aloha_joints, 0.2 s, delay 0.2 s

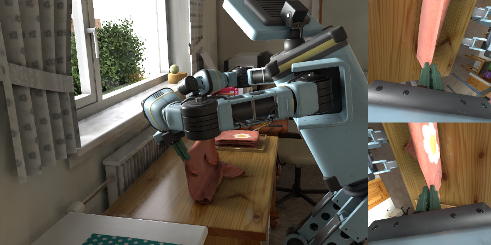R joints 108 36 -83 89 106 -104 -34, 464 -187 157, -45 6 -89, 89 1 -45, 4. L joints 110 38 -87 89 109 -101 -36, 464 194 157, -46 -7 -89, -89 1 46, 4. Torso joints 397. Base. Camera 123 1335 586, 28 -93 -25, -96 -27 -5
[1.927, 0.655, -1.526, 1.560, 1.894, -1.770, -0.622, 0.03, 1.877, 0.635, -1.452, 1.562, 1.852, -1.810, -0.599, 0.03, 0.397, 0.000, 0.000, 0.000]

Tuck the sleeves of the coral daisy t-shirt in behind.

[1.878, 0.544, -1.554, 1.330, 1.787, -1.743, -0.771, 0.00, 1.839, 0.525, -1.486, 1.331, 1.737, -1.783, -0.743, 0.00, 0.397, 0.000, 0.000, 0.000]
